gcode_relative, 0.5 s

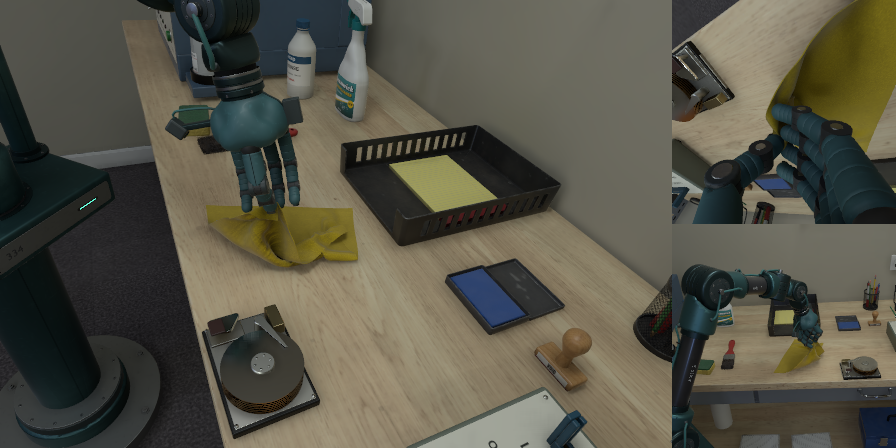R 657 20 116, 30 -7 -95, -34 92 -18, 0, tips 0 -10 144, 35 -3 145, 12 5 146, -12 4 148, -35 -1 145. Camera 897 -433 483, -23 75 -62, 93 36 9

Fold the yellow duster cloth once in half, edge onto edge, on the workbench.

G91 G1 X-3.4 Y10.6 Z2.8 A-2.9 B-2.5 C6.1 S0.0
